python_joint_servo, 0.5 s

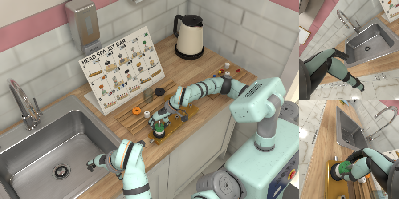R joints 92 23 -53 98 91 -96 66, 476 121 77, -1 0 -100, 62 78 0, 33, tips 12 15 105, 20 60 105, 5 61 105. L joints 133 125 -77 115 136 -125 83, 356 479 272, 0 1 -100, -91 -42 -1, 81, tips 13 10 103, 18 -89 104, 3 -90 105. Torso joints 179. Base. Camera -89 690 1118, 50 -46 -73, -68 -73 -1
right.servo_j([1.611, 0.407, -0.923, 1.705, 1.593, -1.675, 1.145])
right.gripper.move(0.033)
right.move_thumb(0.012, 0.015, 0.105)
right.move_index(0.020, 0.060, 0.105)
right.move_middle(0.005, 0.061, 0.105)
left.servo_j([2.318, 2.178, -1.340, 2.002, 2.378, -2.183, 1.456])
left.gripper.move(0.081)
left.move_thumb(0.013, 0.010, 0.103)
left.move_index(0.018, -0.089, 0.104)
left.move_middle(0.003, -0.090, 0.105)
torso.move(0.179)
base.move(0.000, 0.000, 0.000)

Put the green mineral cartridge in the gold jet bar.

right.servo_j([1.605, 0.405, -0.926, 1.705, 1.586, -1.671, 1.143])
right.gripper.move(0.036)
right.move_thumb(0.012, 0.013, 0.105)
right.move_index(0.020, 0.061, 0.105)
right.move_middle(0.005, 0.062, 0.105)
left.servo_j([2.318, 2.177, -1.341, 2.001, 2.377, -2.182, 1.456])
